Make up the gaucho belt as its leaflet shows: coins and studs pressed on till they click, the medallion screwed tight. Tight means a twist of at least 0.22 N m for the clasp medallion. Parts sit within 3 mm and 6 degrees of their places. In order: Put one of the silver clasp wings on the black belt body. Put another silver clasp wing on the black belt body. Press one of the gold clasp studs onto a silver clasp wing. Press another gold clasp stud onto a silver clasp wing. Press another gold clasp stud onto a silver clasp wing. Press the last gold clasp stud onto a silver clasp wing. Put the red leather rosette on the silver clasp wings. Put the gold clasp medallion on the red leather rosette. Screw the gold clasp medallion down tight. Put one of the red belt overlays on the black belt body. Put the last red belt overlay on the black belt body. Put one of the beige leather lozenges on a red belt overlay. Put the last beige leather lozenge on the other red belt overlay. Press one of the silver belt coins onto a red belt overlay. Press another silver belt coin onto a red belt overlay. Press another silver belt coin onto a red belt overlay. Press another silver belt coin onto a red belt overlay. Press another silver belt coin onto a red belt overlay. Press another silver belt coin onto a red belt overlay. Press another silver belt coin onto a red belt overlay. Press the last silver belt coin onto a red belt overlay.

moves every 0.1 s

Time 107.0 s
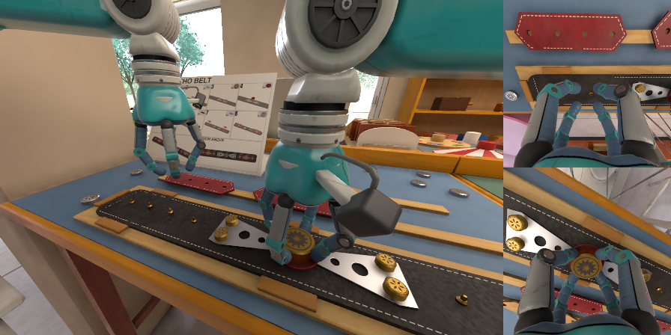C522 R512542288500600500427500568037t500473623i525500623m500524623r474500623e584488279 L465528316500600500591500541030t500522623i522500623m500478623r478500624e394470300

R500498499500528500500
R500498499500528500500
R500498498500528500500
R499497498500529500500
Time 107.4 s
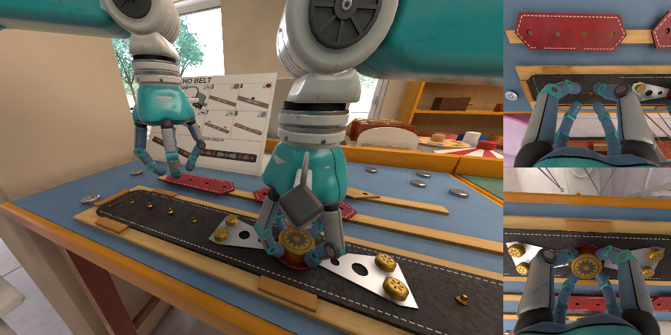C522 R512542288500600500455500590037t500473623i525500623m500524623r474500623e584490279 L465528316500600500591500541030t500522623i522500623m500478623r478500624e394470300

R499497498500529500500
R499498498500528500500i475501487m499473486r525501487
R499497498500524500500i475501487m499473486r525501487
R499497498500517500500i475501488m499473486r525501487
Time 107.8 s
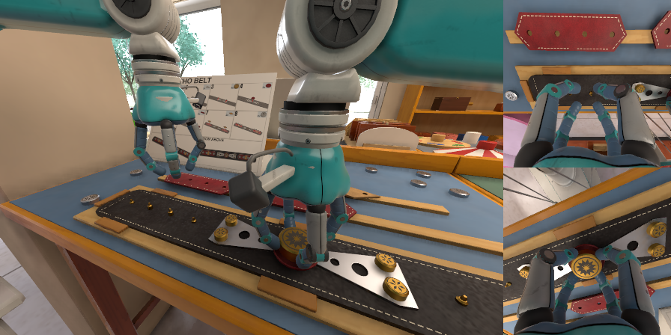C522 R512542288500600499497501600037t500473623i525500623m500524623r474500623e583492279 L465528316500600500591500541030t500522623i522500623m500478623r478500624e394470300

R499497498500512500500i475501487m499473486r525501487
R500498499500500500500i475501487m499473486r525501487
Ri475501487m499473486r525501487
Ri475501488m499473486r525501488
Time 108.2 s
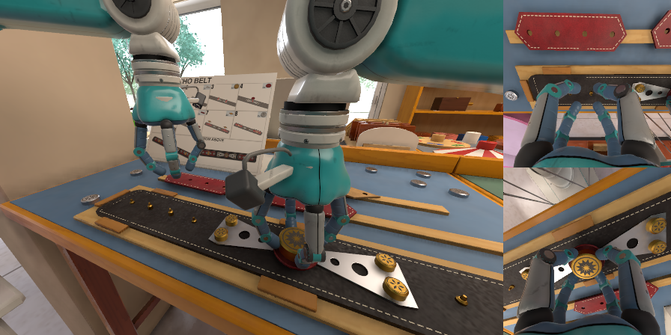C522 R512542289500600499499501600037t500473623i525500623m500524623r475500623e584493279 L465528316500600500591500541030t500522623i522500623m500478623r478500624e394470300

Ri475501488m498473486r525501488
Ri475501488m498473486r525501488
Ri475502487m498473486r525502487
R500498499500504500500i475502487m498473486r525502487
R499498499500511500500i475502488m498473486r525502488
R499498499500515500500i475502488m498473486r525502488
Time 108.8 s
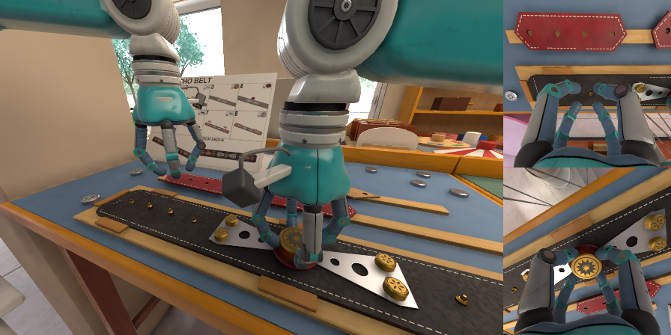C522 R512542289500600499506501600037t500473623i525500623m500524623r475500623e583493278 L465528316500600500591500541030t500522623i522500623m500478623r478500624e394471300

R499498499500516500500i475502488m498473486r525502488
R499498499500512500500i475502488m498473486r525502488
R499498499500506500500i475502488m498473486r525502488
Ri475502488m498473486r525502488
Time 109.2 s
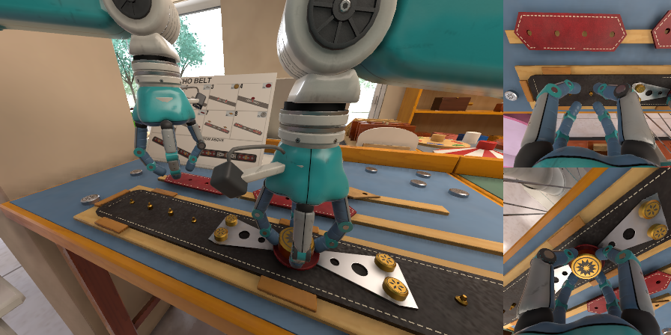C522 R512542289500600499522501598037t500473623i525500623m500524623r474500623e583494278 L465528316500600500591500541030t500522623i522500623m500478623r478500624e394471300

Ri475502488m498473486r525502488
Rt500517493i477502489m498476488r523502489
Rt500508497i489501496m499488496r511501496
Rt500499500i501500500m500500501r499500500
R500498499t500498500i502500500m500502500r498500500
Rt500497500i503500500m500503500r498500500
Rt500497500i503500500m500503499r497500500
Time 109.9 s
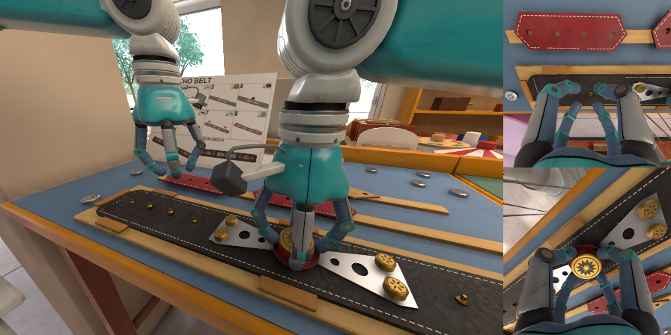C522 R512542289500600499522501598042t500471623i528500623m500527624r472500623e583494278 L465528316500600500591500541030t500522623i522500623m500478623r478500624e394471300

Rt500494500i507500500m500509499r493500500
Rt500496500m500508500
Rt500497500m500506500
Rr498500500
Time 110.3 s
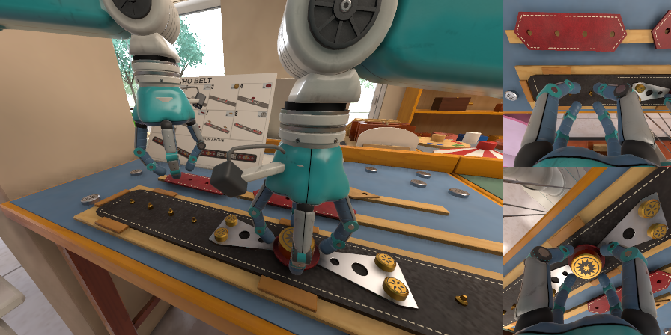C522 R512542289500600499522501597055t500466623i534500623m500534623r465500623e583494278 L465528316500600500591500541030t500522623i522500623m500478623r478500624e394471300

hold
R500497499
R500496499
R500491499
R499484499
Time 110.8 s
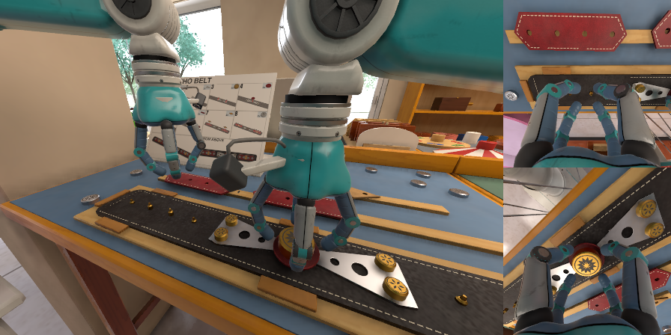C522 R512539288500600499522501597055t500466623i534500623m500535623r465500623e583493278 L465528316500600500591500541030t500522623i522500623m500478623r478500624e394471300

R499479499
R500476499
R500482499
R500491499
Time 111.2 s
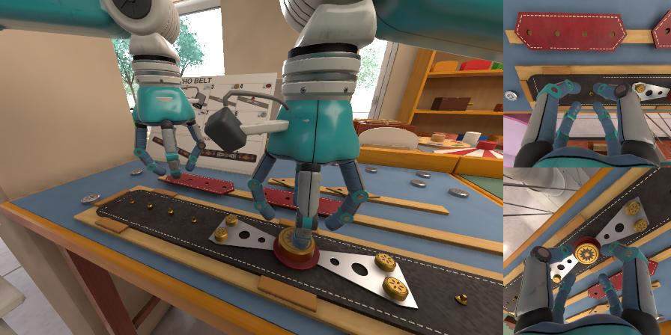C522 R512532288500600499522501597055t500466623i534500623m500535623r465500623e583489280 L465528316500600500591500541030t500522623i522500623m500478623r478500624e394471300

hold
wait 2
Rt500496501i506500501m500503501r495500501
Rt500486503i521500503m500514503r480500503
Rt500473503i539500498m500527503r455500496
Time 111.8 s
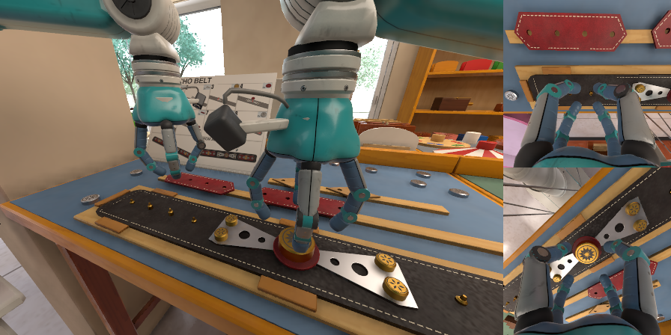C522 R512532288500600499522501597070t500458625i545500625m500541625r455500626e583489280 L465528316500600500591500541030t500522623i522500623m500478623r478500624e394471300

Rt500468500i549500489m500532500r446500486
Rt500477498i542500485m500527497r462500487
Rt500486497i525500488r480500490
Rt500494498i511500493r490500493
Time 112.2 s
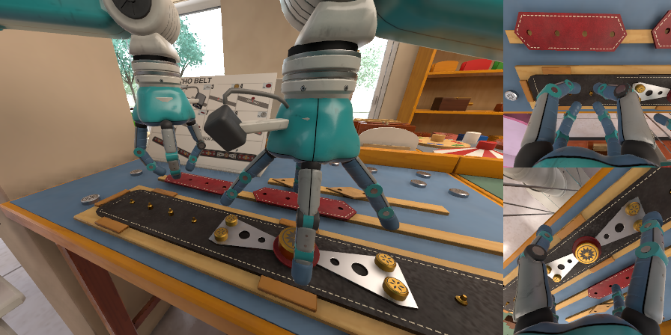C522 R512532288500600499522501597126t500429624i591500613m500571624r409500613e583489280 L465528316500600500591500541030t500522623i522500623m500478623r478500624e394471300

Ri506500495r493500494
Rt500501499m500499499
R502499505500501500500t500511500m500490500
R504500514500502500500t500512500m500488500
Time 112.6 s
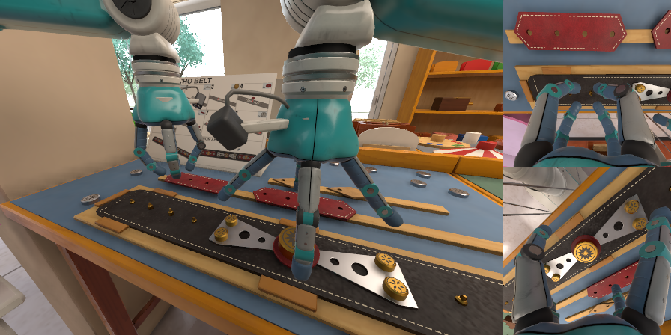C522 R512532289500600499523501597125t500431623i595500609m500570623r407500611e583489280 L465528316500600500591500541030t500522623i522500623m500478623r478500624e394471300

R508500525500504500500t500511500i501500499m500489500
R511500534501505500500t500508500m500489500
R513500539501505500500t500506500m500489500
R514500541500505500500t500505500m500489500
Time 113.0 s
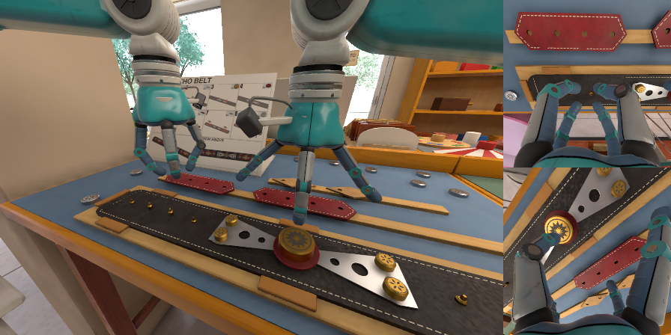C522 R517533303500600499529500596098t500444624i596500609m500555624r407500612e584488279 L465528316500600500591500541030t500522623i522500623m500478623r478500624e394471300

R513500538500505500500t500505500m500496500
R511500531501504500500t500506500m500496500
R507502521501503500500t500503500m500499500
R504505511t500505500i498500502m500485499r498500498
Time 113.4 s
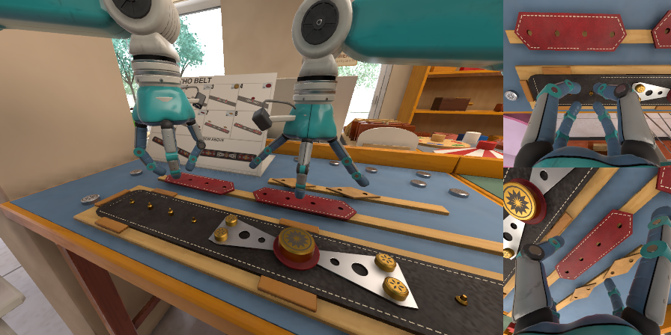C522 R521534317500600499535501594086t500450624i596500608m500549623r407500612e583487280 L465528316500600500591500541030t500522623i522500623m500478623r478500624e394470300

R502506505t500500499i501500500m500498500r496500497
R501504502t500502500
R500502500t500502500r497500497
Rt500502500r497500497
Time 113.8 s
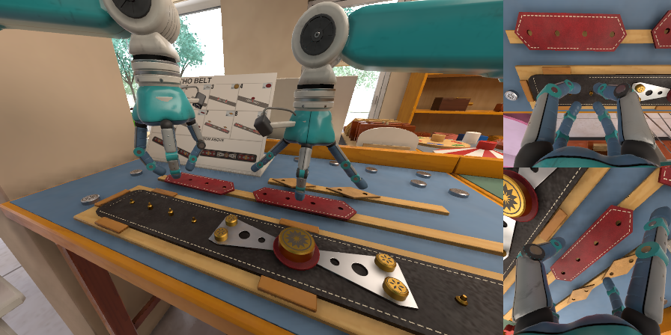C522 R522536319500600500535500594081t500452623i596500609m500546624r406500611e583488280 L465528316500600500591500541030t500522623i522500623m500478623r478500624e394470300

Rr497500497
Rr498500498
Rt500501500i501500499m500499500r497500497
R499507498t500505500m500495500
R499518498
R499522498t500505500m500495500
